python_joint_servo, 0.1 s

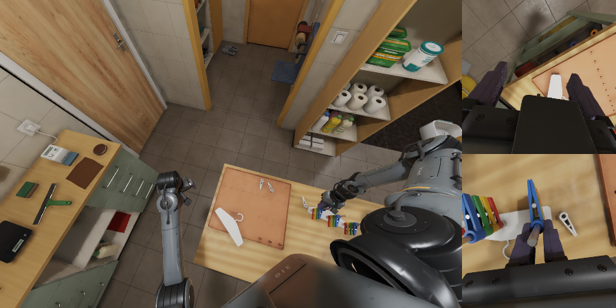R joints 24 77 -115 83 -9 10 150, 19 -521 117, -18 25 -95, 82 57 0, 18. L joints 8 -3 -19 92 -1 -100 21, 453 96 267, 0 0 -100, 0 -100 0, 94. Torso joints 772. Base. Camera 211 -30 1043, 35 -21 -91, -51 -86 0
right.servo_j([0.415, 1.351, -2.000, 1.456, -0.150, 0.183, 2.617])
right.gripper.move(0.018)
left.servo_j([0.132, -0.051, -0.338, 1.602, -0.026, -1.743, 0.367])
left.gripper.move(0.094)
torso.move(0.772)
base.move(0.000, 0.000, 0.000)

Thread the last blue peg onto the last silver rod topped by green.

right.servo_j([0.416, 1.352, -1.999, 1.459, -0.153, 0.181, 2.617])
right.gripper.move(0.033)
